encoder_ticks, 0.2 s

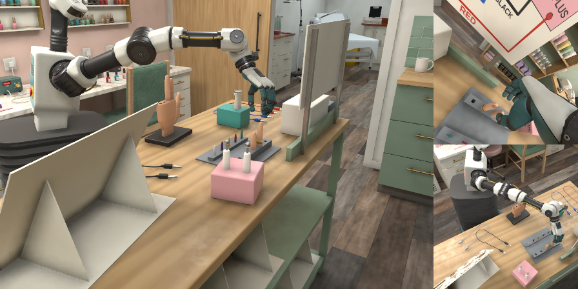R joints -40 138 32 -51 62 -147, 579 -641 158, -12 -6 -99, 45 -89 0, 39, tips 15 20 124, 21 73 125, 4 74 125, -13 74 121, -28 75 109. Torso joints 203. Base. Camera -127 -1580 503, 46 80 -38, 87 -50 1
1592,3621,2413,1463,2748,377,39,15,20,124,21,73,125,4,74,125,-13,74,121,-28,75,109,203,0,0,2048

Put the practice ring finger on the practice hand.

1560,3620,2401,1476,2732,377,39,15,20,124,21,73,125,4,74,125,-13,74,121,-28,75,109,203,0,0,2048
